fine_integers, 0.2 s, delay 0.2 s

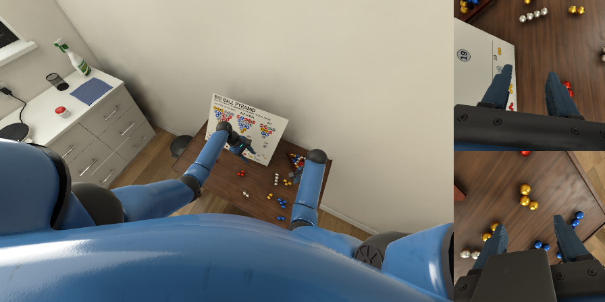R 385 -332 73, -27 -9 -96, -80 -53 27, 69. L 496 -51 116, -16 -63 -76, -85 48 -22, 49. Base. Head 9 62. Camera 94 10 903, 47 7 -88, 15 -99 0
38464,-33210,7349,25644,-13935,-2921,6864,49603,-5119,11591,12084,-22828,7035,4871,0,0,0,1503,10782

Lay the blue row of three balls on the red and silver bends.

31019,-32705,5881,29462,-5532,-5105,6864,49612,-5131,11580,12088,-22831,7034,4871,-3,-5,3,1505,10782
